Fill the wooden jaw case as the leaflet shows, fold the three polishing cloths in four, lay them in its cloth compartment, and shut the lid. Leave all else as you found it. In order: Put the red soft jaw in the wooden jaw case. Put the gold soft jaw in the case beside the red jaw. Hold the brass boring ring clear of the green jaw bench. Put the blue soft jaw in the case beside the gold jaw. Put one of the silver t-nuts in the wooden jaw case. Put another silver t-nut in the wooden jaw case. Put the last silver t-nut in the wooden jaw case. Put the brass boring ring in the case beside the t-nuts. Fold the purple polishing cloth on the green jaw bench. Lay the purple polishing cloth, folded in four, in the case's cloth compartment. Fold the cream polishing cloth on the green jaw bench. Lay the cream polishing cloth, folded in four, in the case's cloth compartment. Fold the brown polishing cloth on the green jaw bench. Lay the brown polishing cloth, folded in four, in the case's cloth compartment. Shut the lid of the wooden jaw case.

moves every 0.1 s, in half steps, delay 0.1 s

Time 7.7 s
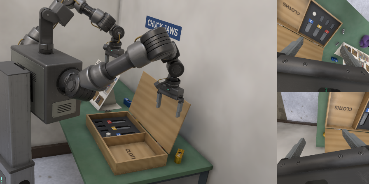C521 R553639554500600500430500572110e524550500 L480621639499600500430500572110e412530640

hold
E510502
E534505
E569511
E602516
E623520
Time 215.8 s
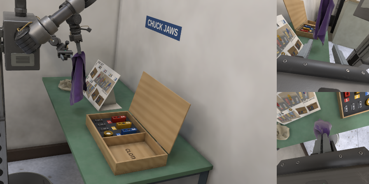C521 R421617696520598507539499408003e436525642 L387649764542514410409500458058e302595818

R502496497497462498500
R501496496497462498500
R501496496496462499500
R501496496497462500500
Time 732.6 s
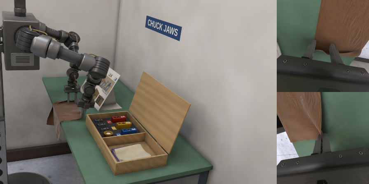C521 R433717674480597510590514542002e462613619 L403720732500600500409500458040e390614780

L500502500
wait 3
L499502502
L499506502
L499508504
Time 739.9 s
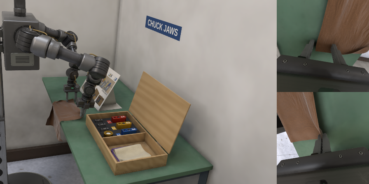C521 R433717674480597510590514542002e462613619 L400722741499600500409499458051e384615787

hold
hold
hold
hold
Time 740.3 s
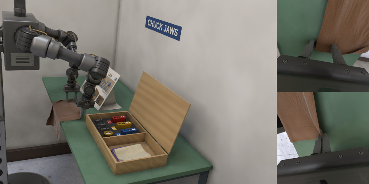C521 R433717674480597510590514542002e462613619 L400722741499600500409499458051e384615787

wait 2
L503504502
L503500502
L500500507
L494500511
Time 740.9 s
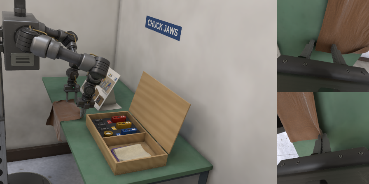C521 R433717674480597510590514542002e462613619 L401722741500600500409500458050e384615787

L489500514
L488500516
L489500514
L492502514
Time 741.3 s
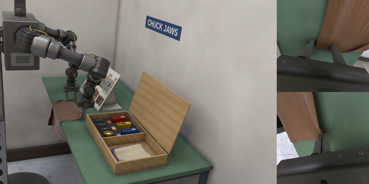C521 R433717674480597510590514542002e462613619 L399722744500600500409500458050e382614789

L495506506
L498508503
hold
L499510502
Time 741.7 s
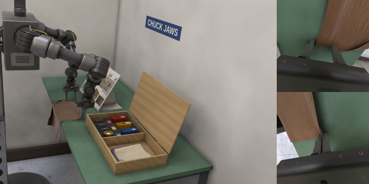C521 R433717674480597510590514542002e462613619 L398722745500600500409500458050e381614790

hold
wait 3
L496510502501500498497
L492512501
L490512500
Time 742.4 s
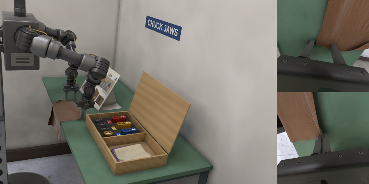C521 R433717674480597510590514542002e462613619 L398722745500600500409499458050e381614790

L490512500501502498497
L490512500
L490512500501500498497
L488512499
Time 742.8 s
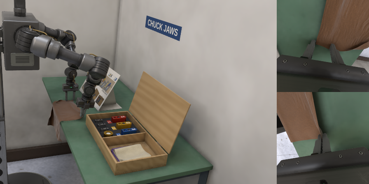C521 R433717674480597510590514542002e462613619 L397722744500600499409500458043e380615791

L490512500503500500497
L488512499
L490512500501500498497
L490512500501500498500
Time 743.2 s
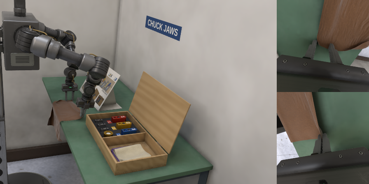C521 R433717674480597510590514542002e462613619 L396722744500600500409500458036e380615790

L493512502501500498497
hold
L498512503501500498497
hold
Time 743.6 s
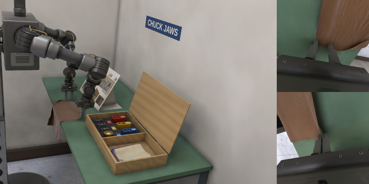C521 R433717674480597510590514542002e462613619 L395722743500600500409500458029e380615791

L499512504501500498497
hold
L499512504502500501497
L496514505
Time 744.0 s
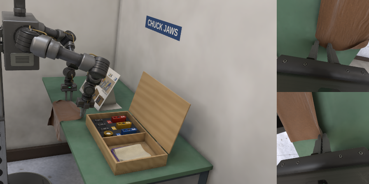C521 R433717674480597510590514542002e462613619 L395722743500600500409500458025e380615791

L495514504503500500497
L493514502
L492514501501500498497
L492514501
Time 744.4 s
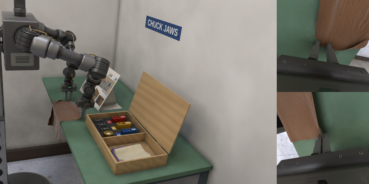C521 R433717674480597510590514542002e462613619 L395722743500600500409500458020e380615791

L492514501502500501497
L490514500
L490514500502500501497
hold
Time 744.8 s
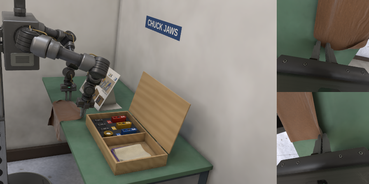C521 R433717674480597510590514542002e462613619 L394722743500600500409500458016e380615790

L490514500500500500497
L487514500
L490514500500500500497
hold
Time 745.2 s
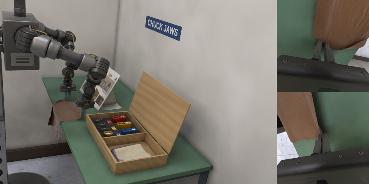C521 R433717674480597510590514542002e462613619 L393722743501600500409501458010e380616791

L496514505502500501497
hold
L499514504
hold
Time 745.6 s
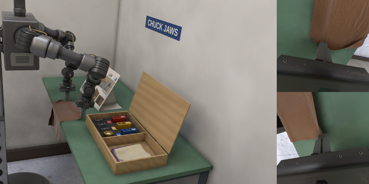C521 R433717674480597510590514542002e462613619 L392722742500600500409500458000e380616791

hold
hold
hold
hold
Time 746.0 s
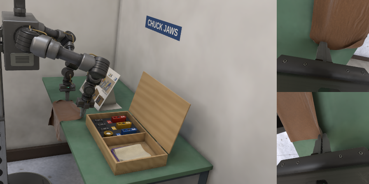C521 R433717674480597510590514542002e462613619 L392722742500600500409500458000e380616791

hold
L499508504
L499502504
L502492504
L503484502
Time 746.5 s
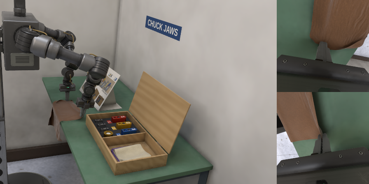C521 R433717674480597510590514542002e462613619 L392722742500600500409500458000e380616791

L507478498
L508480496
L508486496
hold
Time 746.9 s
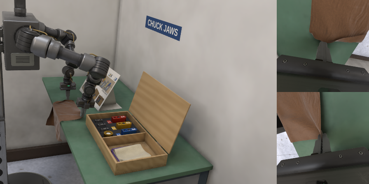C521 R433717674480597510590514542002e462613619 L393719743500600501409500458000e381614791

hold
hold
hold
L508492496498502499540
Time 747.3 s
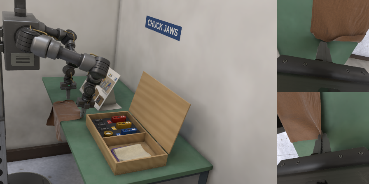C521 R433717674480597510590514542002e462613619 L394718742500600501409500458000e381613791

L516484492497502500540
L524486491497500500540e517482490
L524492491500500500540e520486487
L520500493500500500534
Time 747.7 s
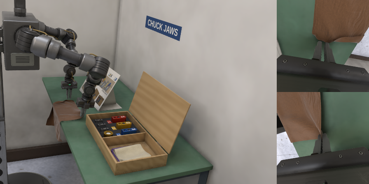C521 R433717674480597510590514542002e462613619 L396716741500600499409500458016e382611790

L516500495
L510500497
hold
hold
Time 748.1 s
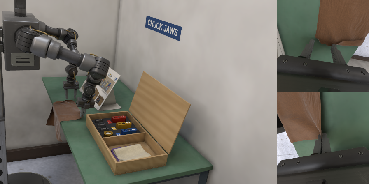C521 R433717674480597510590514542002e462613619 L400716740500600499409500458050e384610788

hold
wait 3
L502504497
L508506493503498500500
L513510490
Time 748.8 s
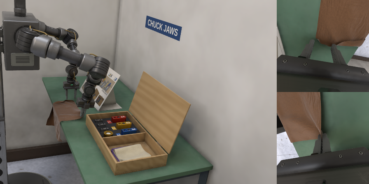C521 R433717674480597510590514542002e462613619 L400717740500600499409500458050e385610788

L513514490
L509518492
L506518495
L502516497
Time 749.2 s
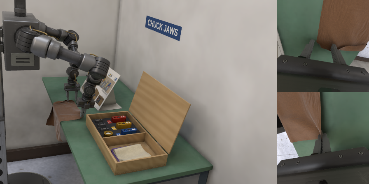C521 R433717674480597510590514542002e462613619 L402720738500600501409500458050e387613785

L502514501
L500512500
L500510500
L498508499
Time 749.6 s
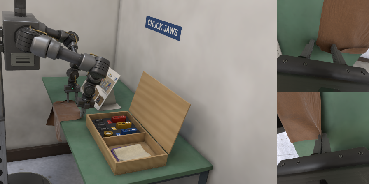C521 R433717674480597510590514542002e462613619 L402722738500600501409500458050e386614784

hold
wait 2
L498504499500500500497
L496506499
L494506498
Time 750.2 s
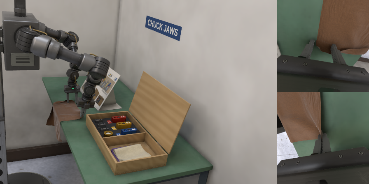C521 R433717674480597510590514542002e462613619 L402722738500600500409500458050e386615784

L494506498498500499497
L494506498
L494506498500500500497
L494504498
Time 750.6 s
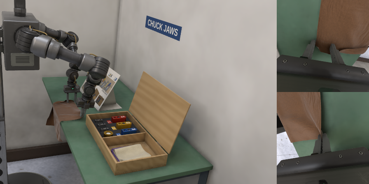C521 R433717674480597510590514542002e462613619 L401722737500600500409499458041e386615784

L494504498501500498497
hold
L497504500500500500497
hold
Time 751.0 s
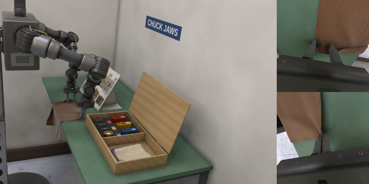C521 R433717674480597510590514542002e462613619 L400722737500600500409500458035e386616784

L499504502500500500497
hold
hold
hold
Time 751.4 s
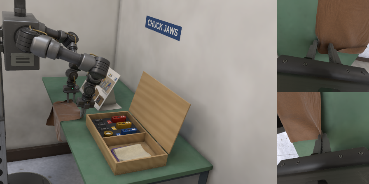C521 R433717674480597510590514542002e462613619 L400722737499600500409499458032e386616784

hold
L497506500500500497497
hold
L494506501500500497497
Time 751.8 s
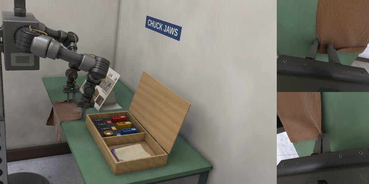C521 R433717674480597510590514542002e462613619 L400722737500600500409500458029e386616784

L493506500
L493506500501500498497
L492506497
L494506498501502498497
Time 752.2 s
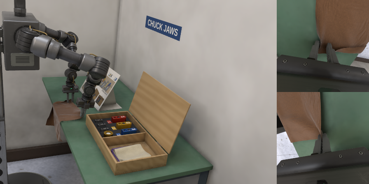C521 R433717674480597510590514542002e462613619 L399722737501600500409500458023e385616785

L492508497
L492508497500500500497
L491508498
L491508498500500500497
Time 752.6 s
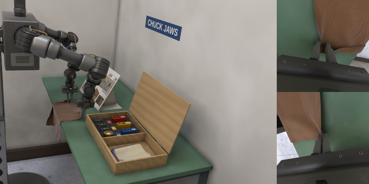C521 R433717674480597510590514542002e462613619 L398722736501600500409501458016e385616785

L491506498
L492506497500500500497
L492508497
L494508498500500500497
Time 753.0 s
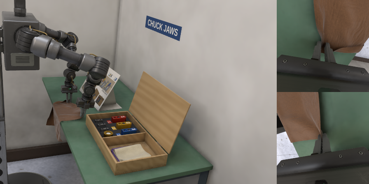C521 R433717674480597510590514542002e462613619 L397722736500600500409500458012e385616785

hold
hold
hold
L497508500500500500495
L497508500500500500495
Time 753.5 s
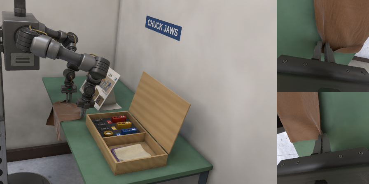C521 R433717674480597510590514542002e462613619 L397722736501600500409501458010e385617784

hold
hold
hold
hold
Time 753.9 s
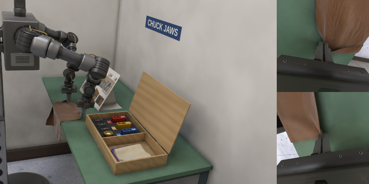C521 R433717674480597510590514542002e462613619 L397722735501600500409501458003e385617784

hold
hold
hold
hold
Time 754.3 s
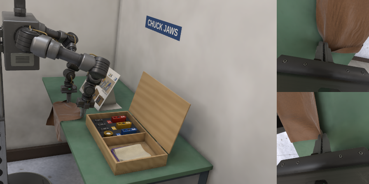C521 R433717674480597510590514542002e462613619 L397722735501600500409501458003e385617784

hold
R500496500498500499500 L497504500497500500500
R498492499 L497500500496500502500
R497486500496500499500 L496492502492500504500
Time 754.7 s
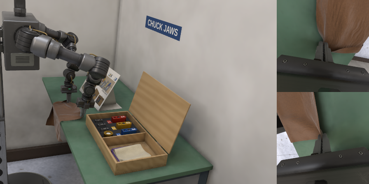C521 R433717674480597510590514542002e462613619 L397722735501600500409501458003e385617785

R496482499496500499500 L498484503491500506500
R494476498493498500500 L498476503490500507500
R492472497493498500500 L499472502488500509500
R490468497492498501500 L497468500487498510500
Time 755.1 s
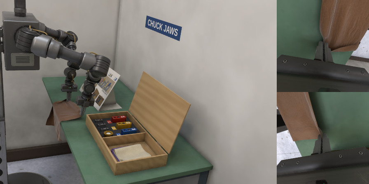C521 R432714674481598507590515541002e463611621 L396720736497600495409495458003e383615788

R488468496493500502500 L497468500486498509500
R483466492494500505500e506470509 L493466500486500509500
R479464492495500506500e505472506 L490464497487500510500
R474460488496500509500 L482460494487500510500
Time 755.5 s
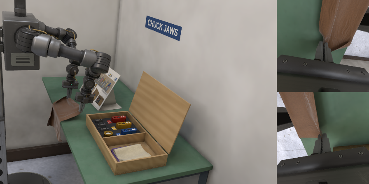C521 R430708673479598503589518541002e463607623 L396714736492599486410486458003e381610792

R470460487497500510500 L478458489490498510500
R469458484499500512500 L474458488490498510500
R466458485499502512500 L472456487492500511500
R468458483498502513500 L471456488491500508500
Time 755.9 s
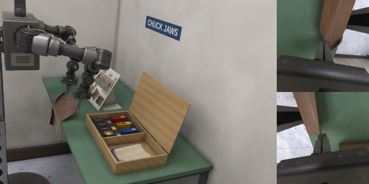C521 R425700671473596501588524541002e464602622 L392706734485597479412478459003e379606795

R466458485498502513500 L472454487491500508500
R468458483498500513500 L471456486490498510500
R466458485499500512500 L472456487492498511500e494472511
R466460485498500513500 L470458487492498511500
